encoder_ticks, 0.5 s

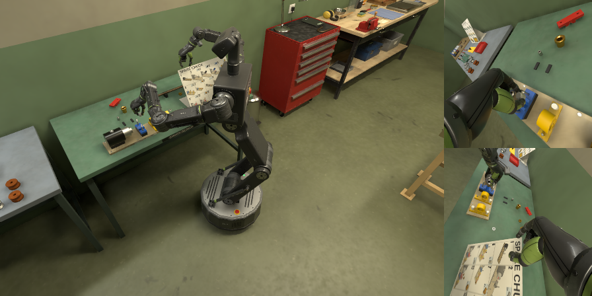R joints 88 84 -62 120 98 -75 8, 402 -319 1154, 1 0 -100, 87 50 1, 23, tips 15 21 124, 15 73 125, 6 43 74, -10 40 66, -21 39 59. L joints 74 14 -74 77 36 -87 75, 611 47 981, 0 -1 -100, -96 -28 0, 5, tips 16 -33 124, 16 -61 125, 7 -45 62, -10 -43 56, -22 -42 51. Torso joints 471. Base. Camera -177 1212 1980, 15 -69 -71, -98 -21 0
3047,3007,1338,3412,3159,1198,2136,23,15,21,124,15,73,125,6,43,74,-10,40,66,-21,39,59,2885,2211,1203,2929,2459,1057,2901,5,16,-33,124,16,-61,125,7,-45,62,-10,-43,56,-22,-42,51,471,0,0,2048

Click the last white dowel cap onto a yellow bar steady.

3048,3007,1339,3413,3159,1197,2136,23,15,21,124,15,73,125,6,44,74,-10,40,66,-21,39,59,2844,2221,1197,3019,2420,961,3025,0,18,-47,120,17,-48,121,7,-45,62,-11,-42,56,-22,-42,50,471,0,0,2048
